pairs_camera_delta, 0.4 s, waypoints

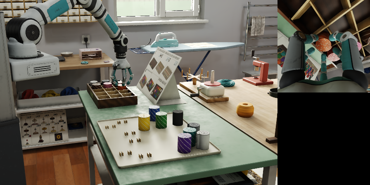R -103 -60 2000, 1 96 28, -31 -26 91, 58, tips 0 -37 146, 35 -11 146, 22 30 146, -22 30 147, -35 -12 146. Base. Camera 1396, -1 -96 -28

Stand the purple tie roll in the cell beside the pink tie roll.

position x=+22 y=-18 z=-71 rotation rx=+0.0 ry=+1.9 rz=+0.5 grip=+2 thumb thumb_x=+0 thumb_y=-1 thumb_z=+0 index index_x=+1 index_y=+0 index_z=+0 middle middle_x=+0 middle_y=+0 middle_z=+0 ring ring_x=-1 ring_y=+1 ring_z=+0 little little_x=+0 little_y=+0 little_z=+0 | base forward=+0 left=+0 turn_left=+0.0
